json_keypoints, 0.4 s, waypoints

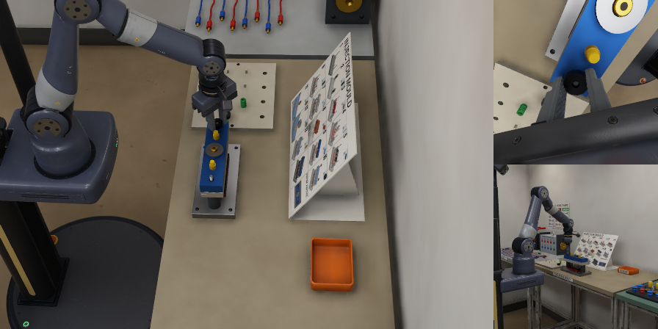R 467 68 140, 0 0 -100, -70 -72 0, 27. Base. Camera 698 -1220 1523, -8 64 -77, 100 8 -4
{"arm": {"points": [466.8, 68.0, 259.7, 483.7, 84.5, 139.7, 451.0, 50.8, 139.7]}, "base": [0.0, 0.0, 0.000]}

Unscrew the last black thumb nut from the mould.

{"arm": {"points": [467.1, 69.4, 260.3, 469.8, 87.2, 140.2, 465.0, 50.3, 140.4]}}
